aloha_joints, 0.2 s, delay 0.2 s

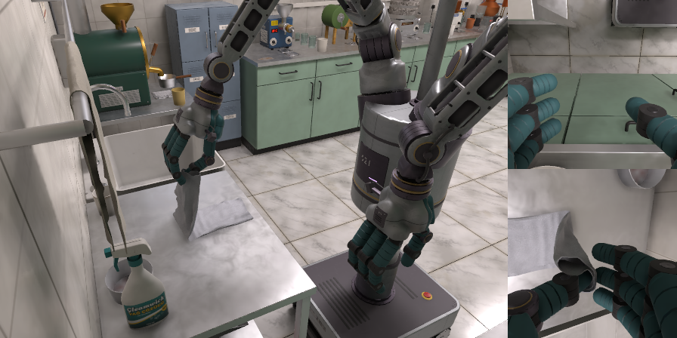R joints -31 49 -36 101 17 14 -9, 822 -137 1083, 40 0 -92, 92 0 40, 0, tips 0 -15 230, 37 12 233, 0 14 234, -37 13 234. L joints 46 27 23 131 -65 31 32, 448 404 1007, 0 0 -100, -100 0 0, 95, tips 0 63 232, 37 -61 234, 0 -60 235, -37 -60 235. Torso joints 256. Camera 1034 857 1695, -36 -78 -52, -91 42 0
[0.808, 0.463, 0.396, 2.285, -1.131, 0.542, 0.563, 0.47, 0.000, 0.063, 0.232, 0.037, -0.061, 0.234, 0.000, -0.060, 0.235, -0.037, -0.060, 0.235, -0.538, 0.857, -0.627, 1.770, 0.296, 0.248, -0.165, 0.00, 0.000, -0.015, 0.230, 0.037, 0.012, 0.233, 0.000, 0.014, 0.234, -0.037, 0.013, 0.234, 0.256]

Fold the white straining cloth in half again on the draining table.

[0.810, 0.462, 0.398, 2.285, -1.128, 0.542, 0.560, 0.48, 0.000, 0.064, 0.232, 0.037, -0.061, 0.234, 0.000, -0.061, 0.235, -0.037, -0.061, 0.235, -0.542, 0.865, -0.635, 1.746, 0.291, 0.265, -0.156, 0.00, 0.000, -0.014, 0.230, 0.037, 0.013, 0.234, 0.000, 0.011, 0.233, -0.037, 0.014, 0.234, 0.256]
